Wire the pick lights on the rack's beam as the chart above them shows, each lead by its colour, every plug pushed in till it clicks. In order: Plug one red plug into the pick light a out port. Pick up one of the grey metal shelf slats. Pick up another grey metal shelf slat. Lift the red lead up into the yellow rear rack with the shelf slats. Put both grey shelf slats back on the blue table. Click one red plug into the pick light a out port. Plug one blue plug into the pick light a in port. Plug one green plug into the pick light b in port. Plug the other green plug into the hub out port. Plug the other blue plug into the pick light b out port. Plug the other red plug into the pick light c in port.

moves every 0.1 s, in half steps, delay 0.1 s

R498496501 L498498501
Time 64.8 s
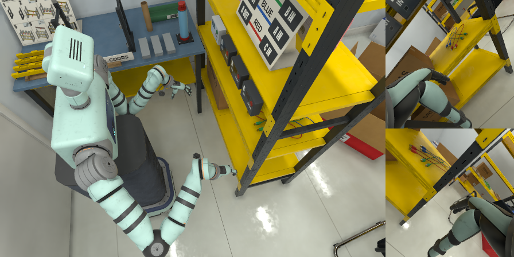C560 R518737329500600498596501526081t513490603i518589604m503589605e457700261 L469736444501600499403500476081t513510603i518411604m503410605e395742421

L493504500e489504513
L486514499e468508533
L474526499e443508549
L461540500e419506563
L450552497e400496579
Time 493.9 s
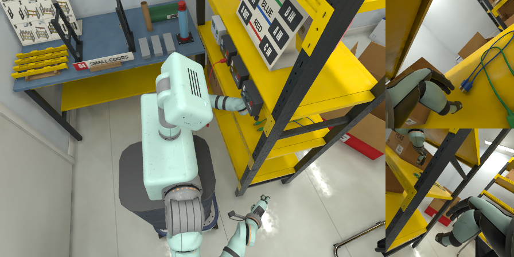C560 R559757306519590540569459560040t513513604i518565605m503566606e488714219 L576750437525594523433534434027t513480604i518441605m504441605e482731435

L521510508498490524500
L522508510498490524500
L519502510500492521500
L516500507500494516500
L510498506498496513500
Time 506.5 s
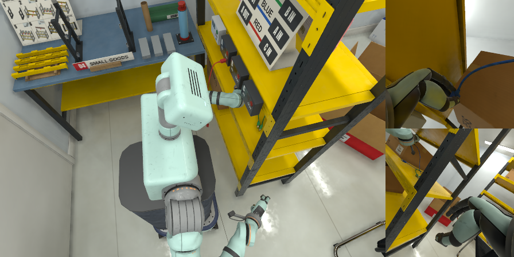C560 R559757306519590540569459560040t513513604i518565605m503566606e488714219 L557723473516537592457586472010t514470604i518449605m503448605e468729441

L486498469492524491500t501486495i499509497m500504499
L487498470492524491500t501484494i499510496
L488500472492526491500t501486495i499509497
L488500472491526492500t501488496i500508497m501503499
L488502472491524492500
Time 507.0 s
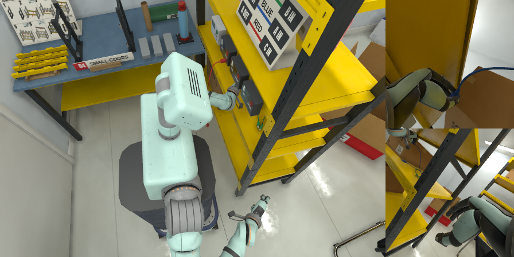C560 R559757306519590540569459560040t513513604i518565605m503566606e488713219 L554724464540541582459588476009t514470604i518449605m503448605e458724447

L489500474492524491500
L489500474492524491500
L488502472492524491500
L490500471492524491500
L489502474492526491500
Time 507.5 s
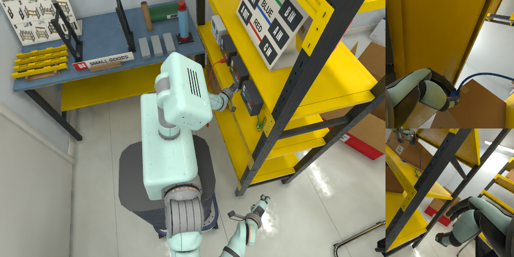C560 R559757306519590540569459560040t513513604i518565605m503566606e488713219 L553725457561543566461589478010t514470604i518449605m504448605e451717452

L490502476492526491500
L492502479492522493500
L493500483494518494500
L493500488495514496500
L495500491495510496500
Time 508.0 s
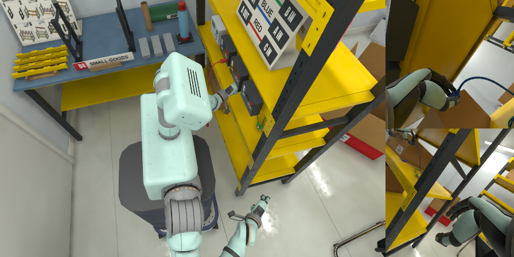C560 R559757306519590540569459560040t513513604i518565605m503566606e488714219 L551727450577542548463591480009t514470604i518449605m504448605e447711457

L497498495498506497500
L499496498
hold
hold
Lt502488496i499507498
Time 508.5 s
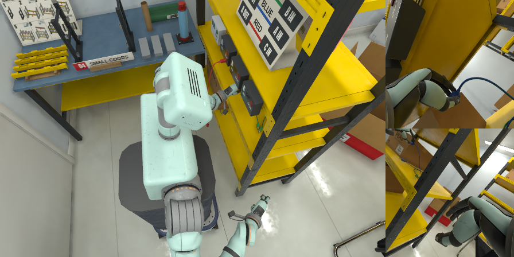C560 R559757306519590540569459560040t513513604i518565605m503566606e488714219 L551727449580542543463591480009t514470604i518449605m504448605e447709458

hold
hold
hold
hold
hold
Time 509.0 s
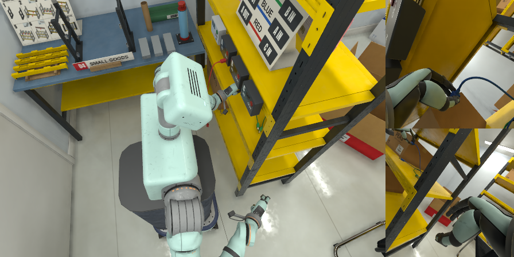C560 R559757306519590540569459560040t513513604i518565605m503566606e488714219 L551727449580542543463591480009t514470604i518448605m504448605e447709458

hold
hold
hold
L499496498
L501496497
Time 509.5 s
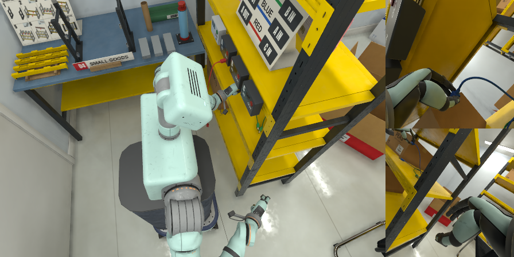C560 R559757306519590540569459560040t513513604i518565605m503566606e488714219 L551727449580542543463591480009t514470604i518448605m504448605e447709458

L501496495 B500502501
L505496493 B499503502
L507498492500502500500 B498503503
L505498488 B498504504
L507496484 B498505504
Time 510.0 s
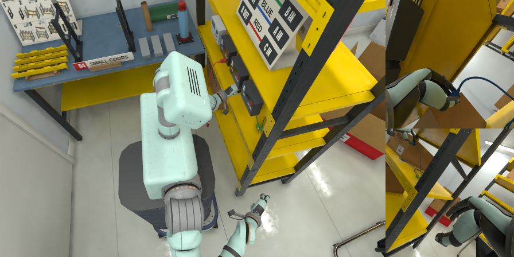C560 R559757307519590540569459560040t513513604i518565605m503566606e488714220 L552727449580542543463591480009t514470604i518448605m504448605e447710458

L513498483500502500500 B498506505
L515498482 B498507506
L516498479500504500500 B497508506
L516496477 B497508506
L517496474499504498500 B497509507
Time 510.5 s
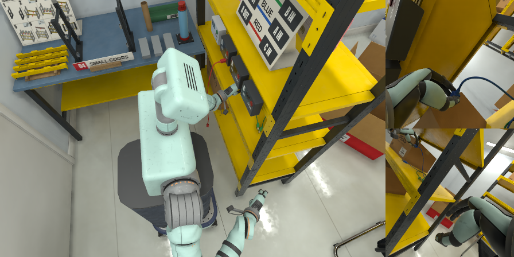C560 R558757312518590541567459561040t513513604i518565605m503566606e489714224 L552727449580542543463591480009t514470604i518448605m504448605e446714459

L520496470500504500500 B496510508
L522498471500504500500 B495510509
L522498471500504500500 B496511509
L524498465500504500500 B496512509
L528496465500504500500 B495512510
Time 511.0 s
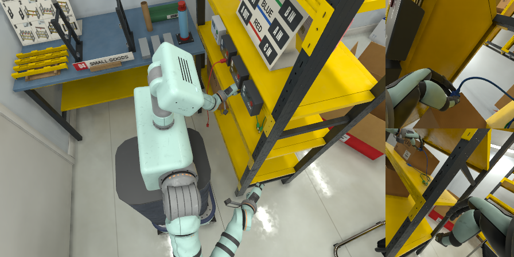C560 R555757320517590541565459563040t513513604i518565605m503566606e489714230 L551727449580542543463591480009t514470604i518448605m504448605e445720460

L527496463500506500500 B495512511
L526496462 B495513511
L528496461498504501500 B494514511
L530498460498506501500 B494514511
L530498460499506498500e538514485 B494515512
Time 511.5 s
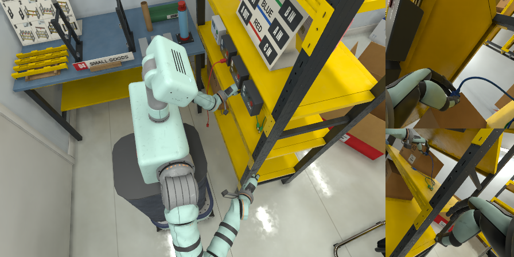C560 R552757331515590542563459566040t513513604i518565605m503566606e489714237 L552727448579542544463591480009t514470604i518448605m504448605e445726460

L531496459499506498500 B494515512
L533496458500506500500 B494515512
L532496456500506500500 B494515512
L532498456500506500500t501488495i499509497 B494515513
L532496456500506500500t501489496 B494516513
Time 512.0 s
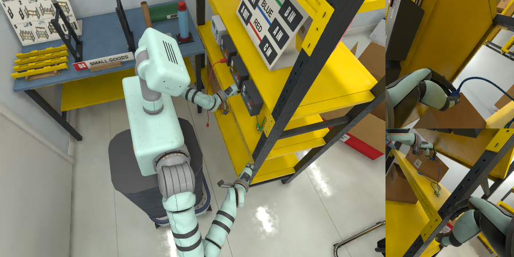C560 R547757343513590543560459569040t513513604i518565605m503566606e489714246 L552727448580542543463591480009t514470604i518448605m504448605e445731461

L534496455500506500500t501488495 B494516513
L532498456500506500500t501489496 B494516513
L532496456500506500500t501487495i500510497m500504499 B494516512
L534496455500506500500t501489496i500509497 B494515512
L532498456498506501500 B494515513
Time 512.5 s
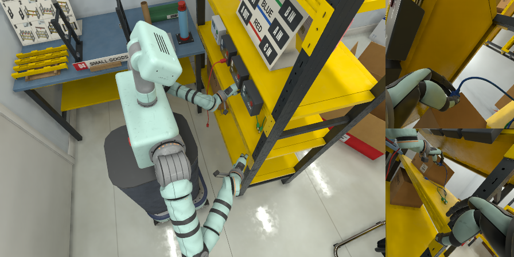C560 R542757355511590543556459572040t513513604i518565605m503566606e489714256 L551727449580541543464591480009t514470604i517448605m504448605e445734461

L532496456498506501500t501487495i500510497 B494515513
L531496459500506500500t501489496i500508497 B494515512
L531498459500506500500t501488496i500509497 B494515512
L530496460t501489496i499508497e539496480 B494514512
L528496461500504500500t501487495i499509497 B494514511
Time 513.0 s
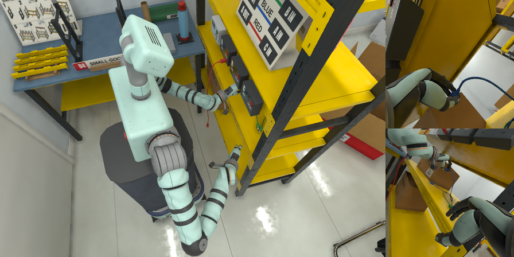C560 R536757367509590544553459574040t513513604i518565605m503566606e488714265 L552727449580542543463591480009t514470604i518448605m504448605e444735460

L528496461500506500500 B495514511
L527496463500506500500t501488496i500508498 B495513511
L526498466 B495513510
L525496464500504500500i499509497 B495512510
L524496465500506500500i499508497 B495511510
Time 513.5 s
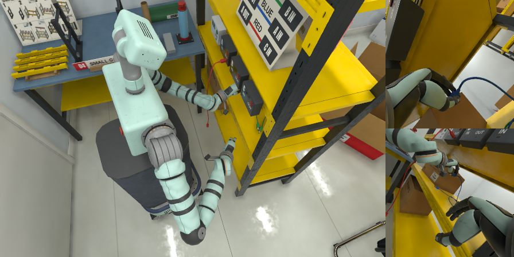C560 R530757377507590544549459577040t513513604i518565605m503566606e486714273 L551727449580542544463591480009t514470604i518448605m504448605e444734460

L521496469 B496511509
L521496472498504501500 B496511508
L520498475 B496510508
L516498477499504498500 B497509507
L515496478 B497508506
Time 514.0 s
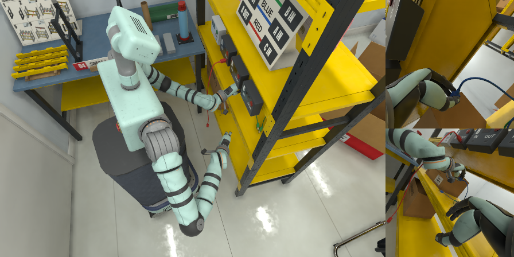C560 R525757385505590544547459578040t513513604i518565605m503566606e485714280 L551727449579542544463591480009t514470604i518448605m504448605e444732459

L514496480500502500500 B497507506
L512496481500504500500 B498506506
L512496484 B498506505
L509498488 B498505504
L506496490 B498504503
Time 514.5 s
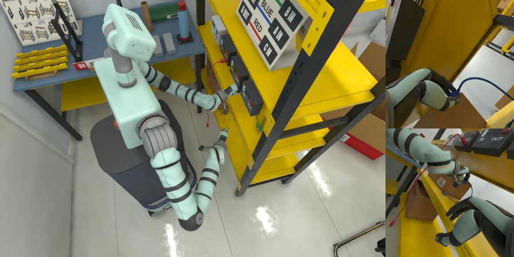C560 R522757390504590544545459579040t513513604i518565605m503566606e484714284 L552727449580541543464591480009t514470604i518448605m504448605e443730459

L504496491500502500500 B499503502
L500496493 B499502502
L501496497
hold
hold
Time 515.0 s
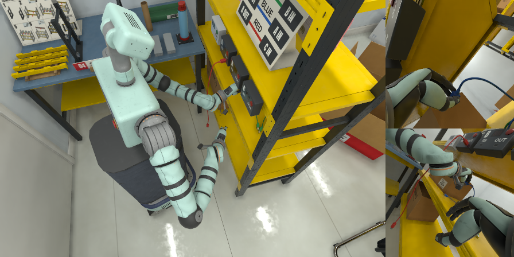C560 R521757392504590544544459580040t513513604i518565605m503566606e484714285 L551727449580542543464591480009t514470604i518448605m504448605e443730459

L497498499
hold
hold
R503498501497504499500t500501500m500499499 L493496500500502500500
R508498502496508498500 L487496498500504500500
R514494504494512497500i500499500m500499500 L481496499499506498500
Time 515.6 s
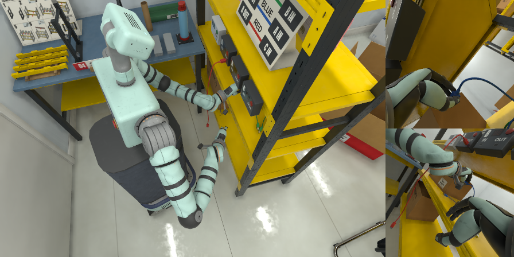C560 R522757392504590543545459580040t513513604i518565605m503566605e483714286 L551727448580542543463591480009t514470604i518448605m504448605e443730459

R520494502491516496500i500500501m500501500 L478496499501508497500
R525494504491520496500t500505500i500497500m500499500 L475496496501510497500
R529496506490522494500t500501500i500498500 L472496496501510497500
R531496505487524494500t500505500i500496499m500498500 L472498496502512499500
R531496505487524494500t500499500i500499500 L473498497500512500500
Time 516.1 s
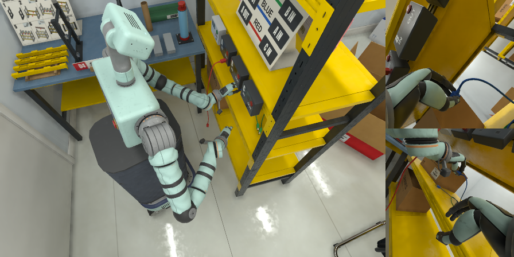C560 R528757392514593535556464574035t513516604i518563605m503565605e477723292 L545727447584540536463591484009t514470604i518448605m504448605e437732463

R529496506488524495500t500499500 L471498498499510498500
R530496508488524495500t500499500 L470498497501510497500
R531496510487524494500m500499500 L474498495501512497500
R531496510488524495500i500499500m501500500 L472498496501512497500
R532496507489524497500t500504500i500497500m500499500 L472496496501512497500
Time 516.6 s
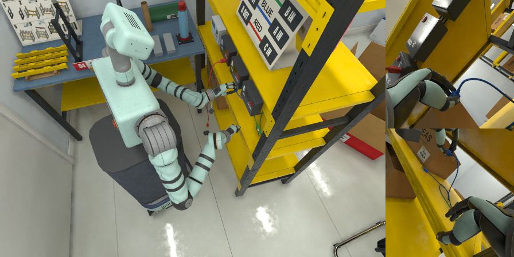C560 R538757393524595520571469564034t513516604i518562605m503563605e474734306 L539727446588540527462592488009t514470604i518448605m504448605e430733470

R532496507489524497500t500501500i500499500m500498500 L472496496499512498500
R533498509489524497500t500504500i500497500m500499500 L470496497499512498500t500489496
R533500509488524495500t499500500i500501500m500499500 L471496498501510497500
R531500510490524494500t499500500i500501500 L473496497502510499500
R531500510491524496500t500499500i500501500m500499500 L474498495502512499500
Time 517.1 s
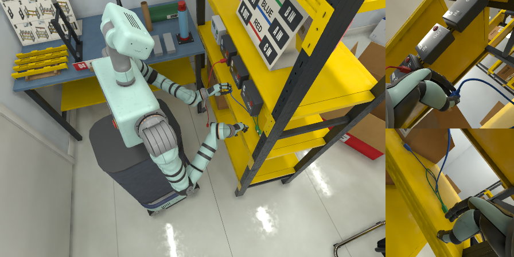C560 R548757394529596503583473549029t513519604i518560605m503562605e474739322 L531727445591538517463592492009t514470604i518448605m504448605e423733476

R527500507492522498500 L475498494499510498500
R523498507492518498500t500501500i500499500m500499500 L479496496499508498500
R519498505494514497500t501504499i500497499e519498528 L484496496501508497500
R514498504496510498500t500501500i500499500 L489498497
Re513498506 L495498499500502500500
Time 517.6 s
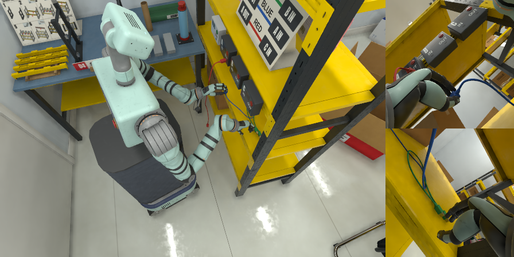C560 R555758395530595491590475534028t513519604i518560605m503560605e477741335 L526727443592537509463593496009t514470604i518448605m504448605e418732481

hold
R499496498 L499496498
hold
hold
hold
R504498500497502502500
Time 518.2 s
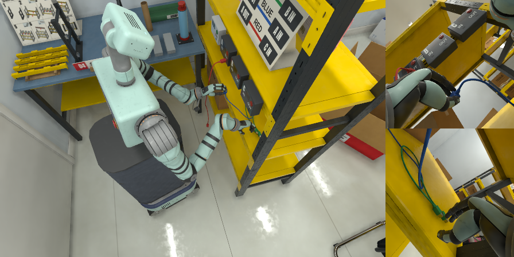C560 R556757395530595490591475533028t513519604i518560605m503560605e478741335 L525727443592537508463593496009t514470604i518448605m504448605e418732482

R513498502495504503500
R523500503492504507500e531490514
R529500502491504508500e546486512
R531500501491506508500
R528500500491506508500
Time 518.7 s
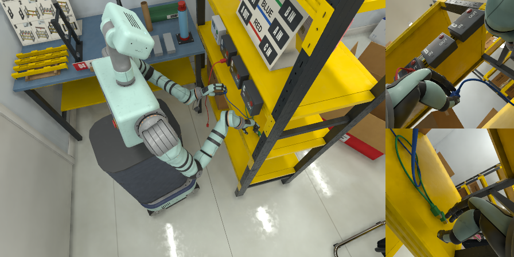C560 R562758396525595482593482531028t513519604i518560605m503560605e484739338 L525727443592537508463593496009t514470604i518448605m504448605e418732482

R527500503491506508500
R530502503491506508500
R532502502489506509500e537482527
R529502502489508509500e543478521
R528504500489508509500e545474518
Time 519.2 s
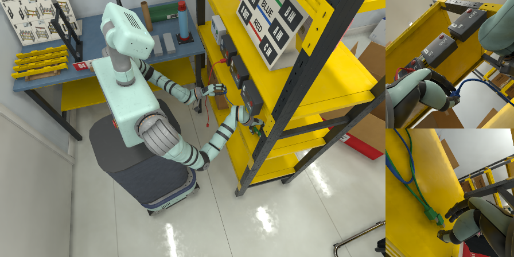C560 R570760396515595471596493526028t513519604i518560605m503560605e493736347 L525727443592537509463593496009t514470604i518448605m504448605e418732482

R526506501489506509500
R521504500491504508500
R513502499494504506500
R506498499
hold
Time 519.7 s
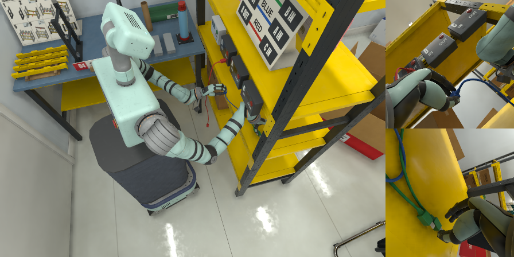C560 R576762396506593463598502521028t513519604i518560605m503560605e501730352 L525727443592537508463593496009t514470604i518448605m504448605e418732482

hold
hold
R497504499
R497512499
R499516498
R497514499
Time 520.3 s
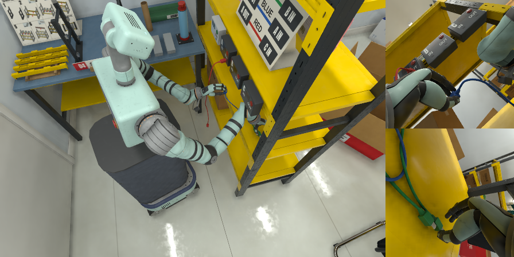C560 R576763396506593463598502521028t513519604i518560605m503560605e501730352 L525727443592537508463593496009t514470604i518448605m504448605e418732482

R497510502
R498506504500500500500
R498500508
R495498512
R495498512
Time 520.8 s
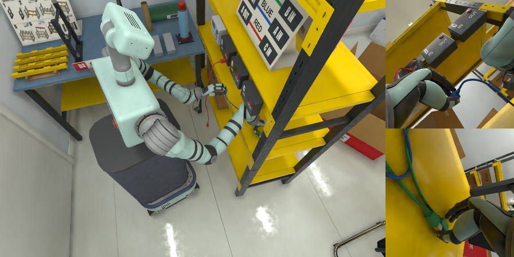C560 R576766397506593463598502521028t513519604i517559605m503560605e501730352 L525727443592537508463593496009t514470604i518448605m504448605e418732482

R496500509
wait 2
Ri501501500
hold
R498498501
R498498504
